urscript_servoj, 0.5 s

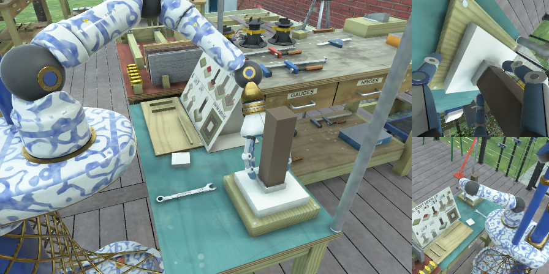R joints -40 70 -57 98 35 38 70, 539 -127 853, 0 -54 -84, 0 -84 54, 109, tips 0 -82 145, 46 27 147, -46 27 147. Torso joints 579. Base. Camera 223 -611 1349, 25 78 -57, 95 -31 -2
servoj([-0.7035, 1.2291, -1.0000, 1.7187, 0.6052, 0.6580, 1.2156])
rq_move(59)
set_thumb([0.000, -0.082, 0.145])
set_index([0.046, 0.027, 0.147])
set_middle([-0.046, 0.027, 0.147])
set_torso([0.579])
set_base([0.000, 0.000, 0.0000])

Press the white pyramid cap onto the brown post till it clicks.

servoj([-0.8151, 1.0411, -0.9776, 1.8553, 0.5306, 0.6809, 1.0448])
rq_move(87)
set_thumb([0.000, -0.064, 0.147])
set_index([0.044, 0.026, 0.146])
set_middle([-0.044, 0.026, 0.147])
set_base([0.000, 0.000, -0.0010])
